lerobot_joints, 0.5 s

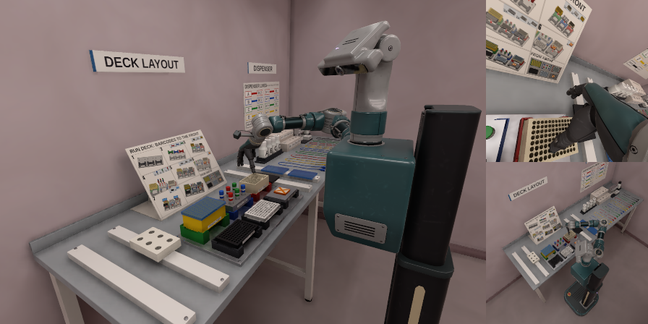R joints 106 61 -100 115 62 -85 83, 544 -248 130, 0 1 -100, 88 -48 0, 96, tips 15 -12 123, 24 106 124, 6 106 126, -10 40 66, -22 39 59. Torso joints 591. Base. Camera -23 642 489, 52 -80 -30, -84 -54 -4
{"j1.pos": 106.0, "j2.pos": 61.2, "j3.pos": -99.6, "j4.pos": 115.0, "j5.pos": 62.2, "j6.pos": -85.4, "j7.pos": 83.0, "grip.pos": 100, "thumb_x.pos": 14.9, "thumb_y.pos": -12.0, "thumb_z.pos": 123.1, "index_x.pos": 23.7, "index_y.pos": 105.7, "index_z.pos": 124.0, "middle_x.pos": 5.9, "middle_y.pos": 106.1, "middle_z.pos": 125.7, "ring_x.pos": -10.2, "ring_y.pos": 40.2, "ring_z.pos": 65.7, "little_x.pos": -21.7, "little_y.pos": 38.8, "little_z.pos": 59.3, "t1.pos": 591.4, "forward.pos": 0.0, "left.pos": 0.0, "turn_left.pos": 0.0}

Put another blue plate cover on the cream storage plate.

{"j1.pos": 105.2, "j2.pos": 68.1, "j3.pos": -102.3, "j4.pos": 104.0, "j5.pos": 58.6, "j6.pos": -93.2, "j7.pos": 93.2, "grip.pos": 100, "thumb_x.pos": 14.9, "thumb_y.pos": -12.0, "thumb_z.pos": 123.3, "index_x.pos": 23.6, "index_y.pos": 106.1, "index_z.pos": 124.8, "middle_x.pos": 5.9, "middle_y.pos": 106.3, "middle_z.pos": 125.7, "ring_x.pos": -10.2, "ring_y.pos": 40.2, "ring_z.pos": 65.7, "little_x.pos": -21.3, "little_y.pos": 39.3, "little_z.pos": 59.0, "t1.pos": 592.2, "forward.pos": -0.1, "left.pos": 0.3, "turn_left.pos": 0.0}
